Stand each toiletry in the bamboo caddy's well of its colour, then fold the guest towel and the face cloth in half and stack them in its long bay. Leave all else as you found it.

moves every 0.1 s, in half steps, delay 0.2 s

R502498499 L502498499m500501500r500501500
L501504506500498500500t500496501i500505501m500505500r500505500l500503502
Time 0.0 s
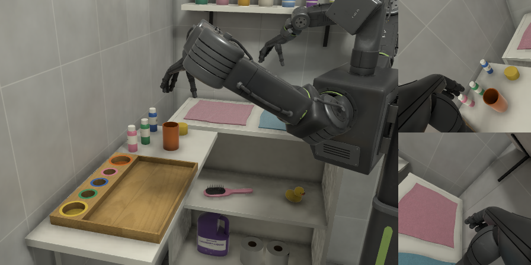C523 R573577621500600500422500562081t513490603i518589604m503590605r489590602l476588586e663525584 L486580521500600500578500438081t513510603i518411604m503410605r489410602l476412586e505536430

L500512516500496500500
L499530540500490500500t500496501m500504500l500503502
L498550567500484500500t500494501i500502500m500501500r500501500
L498566590500478500500t500499500i500499500
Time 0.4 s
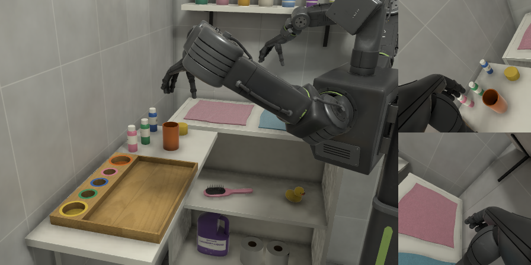C523 R573576621500600500422500562081t513490603i518589604m503590605r489590602l476588586e663525584 L486581523500600500579500439079t513507604i518416605m503415605r490415602l476415587e505535432

R502500499 L497576603501474502500i500499500
L497580607501472502500e498510639
L498582609501472502500e505520644
L497582607503472501500e512532644
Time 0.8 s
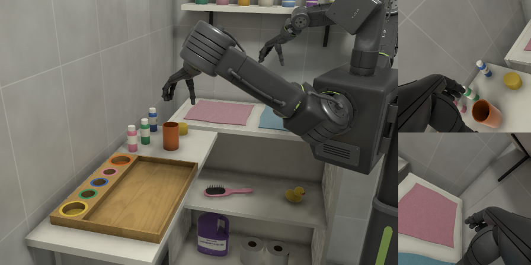C523 R573577621500600500422500562081t513490603i518589604m503590605r489590602l476588586e663525584 L485592538501600499587499450077t513505605i518415605m503415605r490415602l476416588e503535448

L495582608503470501500
L496582605504472502500
L497580600502474503500
L498570578502480503500
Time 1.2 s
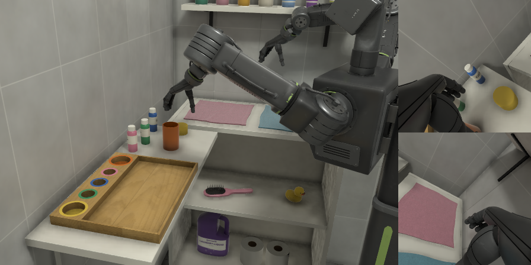C523 R573577621500600500422500562081t513490603i518589604m503590605r489590602l476588586e663525584 L484606557501600499594499466077t513505604i518415605m503415605r490415602l476416588e504539473

L499554552
L499534526503496501500
hold
L500504500
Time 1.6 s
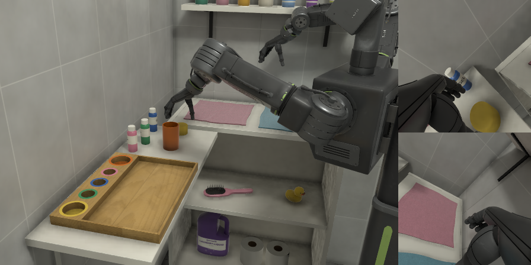C523 R573577621500600500422500562081t513490603i518589604m503590605r489590602l476588586e663525584 L483618571500600499597500476077t513505604i518415605m503415605r490415602l476416588e508550491

hold
hold
hold
hold
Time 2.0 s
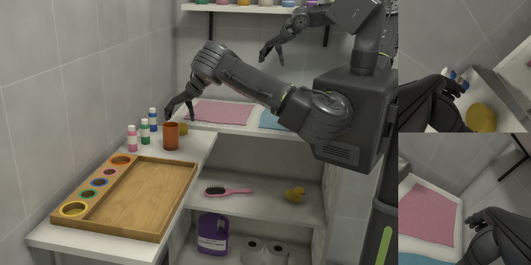C523 R573577621500600500422500562081t513490603i518589604m503590605r489590602l476588586e663525584 L483619571500600500597500476077t513505604i518415605m503415605r490415602l476416588e509552492

L500498496
L500498493
hold
hold
hold
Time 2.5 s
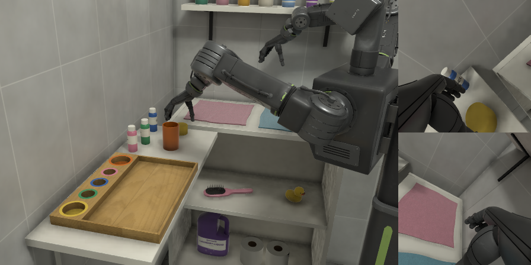C523 R573577621500600500422500562081t513490603i518589604m503590605r489590602l476588586e663525584 L483619571500600500597500476077t513505604i518415605m503415605r490415602l476416588e509551492

Lt500499500i500501500m500501500
L501506497t500493500i500506500m500506500r500506500l500505502
L501514497t500488500i500512500m500512500r500512500l501510504
L501530497t500488500i500512500m500512500r500512500
L501542497t500488500i500511500m500512500r500512500l500508502e492536507
L502540499t500487500i500512500m500512500r500512500l500511500e490540503
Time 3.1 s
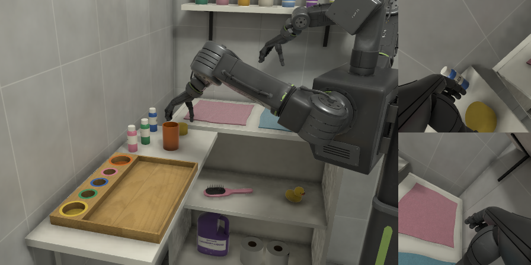C523 R573577621500600500422500562081t513490603i518589604m503590605r489590602l476588586e663525584 L483620571500600500597500476064t513499605i518422605m503421605r490421602l477421590e508552492

L501532497t500497500i500501500m500501500r500506500l500507500e490536503
L501518497t500492499i500503500m500499500r500503500e495524503
Lt501490499
Lt501489498i500506499m500503499r500501500l500501500
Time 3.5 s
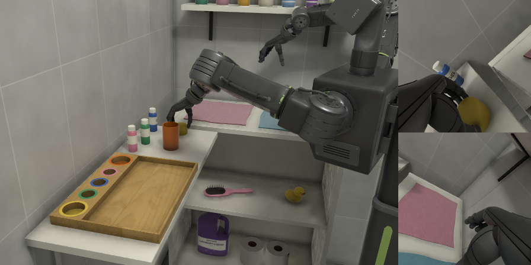C523 R573577621500600500422500562081t513490603i518589604m503590605r489590602l476588586e663525584 L483626571500600500597500476044t513489605i518432606m503433605r490435602l477434592e507557493

Lt501488498i500508499m500505499r500502500l500502500
Lt501487498i499509499
Lt501486498i499509499m500505499l500502500
Lt501484498i499510499
L501498497t501483497i500511499m500506499
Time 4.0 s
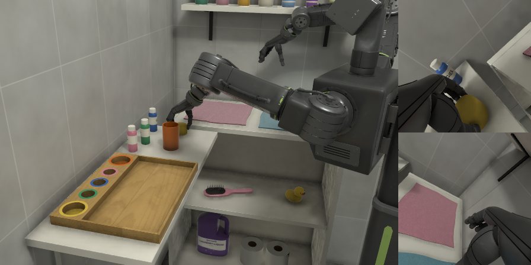C523 R573577621500600500422500562081t513490603i518589604m503590605r489590602l476588586e663525584 L483628571500600500597500476043t513487604i518432605m503432605r490437602l477435592e507559493

L501484497
L500464496t502481497i500512499
L497430490t502480496
L493402481t502479496i499513498m501507499e502444476
L484390458e495430454
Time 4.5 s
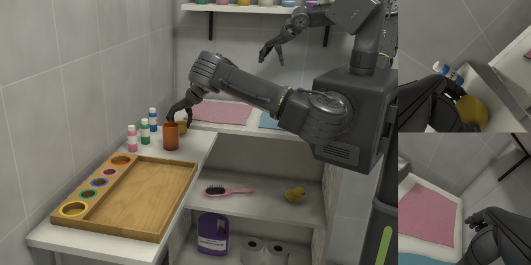C523 R573577621500600500422500562081t513490603i518589604m503590605r489590602l476588586e663525584 L483625571500600500597500476042t513487604i518432605m503432605r490437602l477436592e507558492

L471394433e486432431
L459414405e476446407
L449436388e470462392
L445460379e470476385
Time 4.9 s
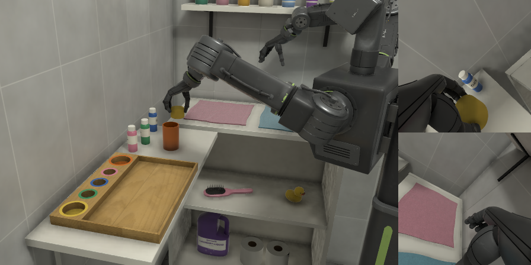C523 R573577621500600500422500562081t513490603i518589604m503590605r489590602l476588586e663525584 L480607564500600500597500476042t513487604i518432605m503432605r490437602l477436592e506547485

L444474373e473488381
L443488371e477500381
L443494371e483508379
L443498371
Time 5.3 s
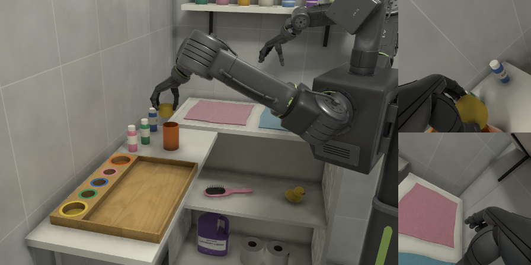C523 R573577621500600500422500562081t513490603i518589604m503590605r489590602l476588586e663525584 L471600543500600501597500476042t513487604i518432605m503432605r490437602l477436592e501541465

L443500371
L443500371
L443500371
L443500371
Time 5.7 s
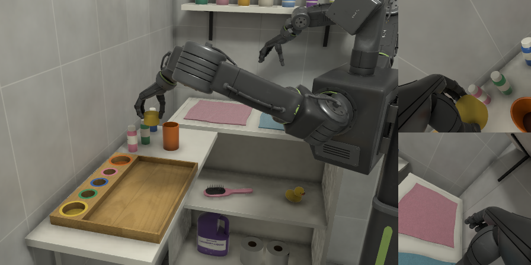C523 R573577621500600500422500562081t513490603i518589604m503590605r489590602l476588586e663525584 L461600522500600501597500476042t513487604i518432605m503432605r490437602l477436592e499543443

L444500373
L444500373
L444502373e525544415
L444502373e528546422
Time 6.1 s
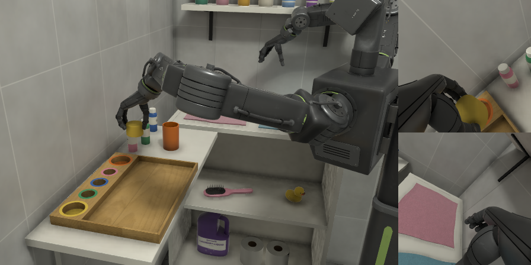C523 R573577621500600500422500562081t513490603i518589604m503590605r489590602l476588586e663525584 L452600499500600501597500475042t513487604i518432605m503432605r490437602l477436592e501551424

L445504374e529552429
L445506374
L445510374
L445514374
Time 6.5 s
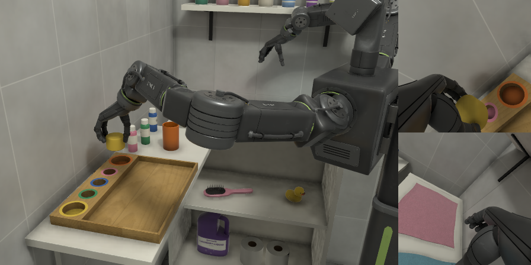C523 R573577621500600500422500562081t513490603i518589604m503590605r489590602l476588586e663525584 L442600478500600501597500475042t513487604i518432605m503432605r490437602l477436592e506559409

L445520374
L446528376
L449538381
L457552398
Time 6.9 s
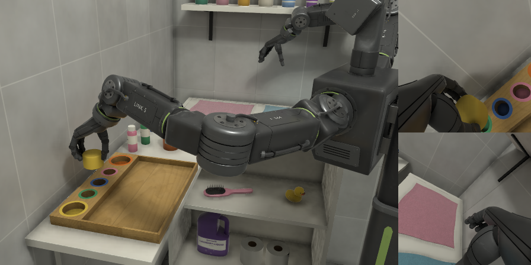C523 R573577621500600500422500562081t513490603i518589604m503590605r489590602l476588586e663525584 L432604456501600501597499475042t513487604i518432605m503432605r490437602l477436592e511567401

L466566420
L480564451
L491552477
L501532495
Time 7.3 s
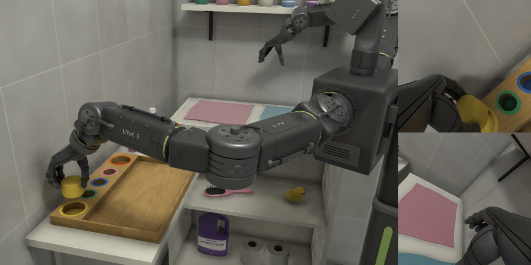C523 R573576620500600500422500562081t513490603i518589604m503590605r489590602l476588586e663525584 L425613439501600500597499475042t513487604i518432605m503432605r490437602l477436592e513572397

hold
hold
hold
hold
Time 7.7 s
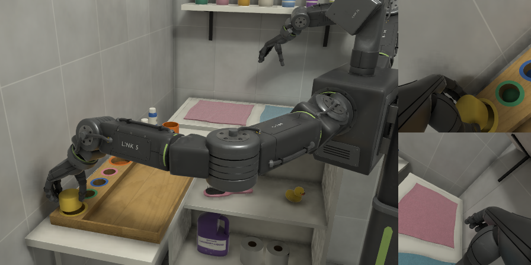C523 R573577621500600500422500562081t513490603i518589604m503590605r489590602l476588586e663525584 L424619437500600500597500476042t513487604i518432605m503432605r490437602l477436592e514573397

hold
hold
L504496502
L505496504
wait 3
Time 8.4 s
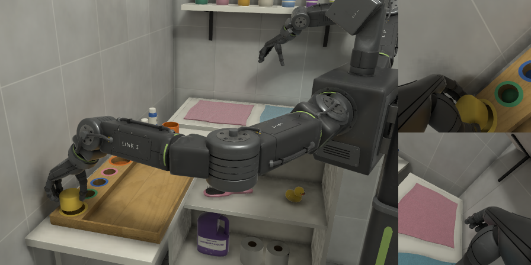C523 R573577621500600500422500562081t513490603i518589604m503590605r489590602l476588586e663525584 L424619438500600500597500476042t513487604i518432605m503432605r490437602l477436592e514573397

hold
L503500501
L504504500
L505510501
L504512500
L504512500
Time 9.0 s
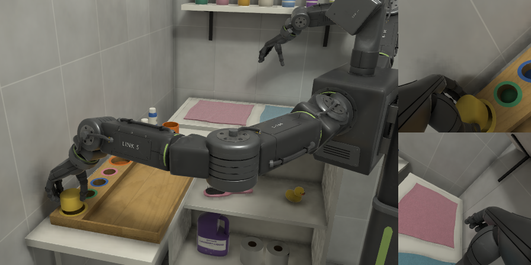C523 R573577621500600500422500562081t513490603i518589604m503590605r489590602l476588586e663525584 L425619438500600500597500476042t513487604i518432605m503432605r490437602l477436592e514573397

L503510501
L503510501
L503512501
L502512499
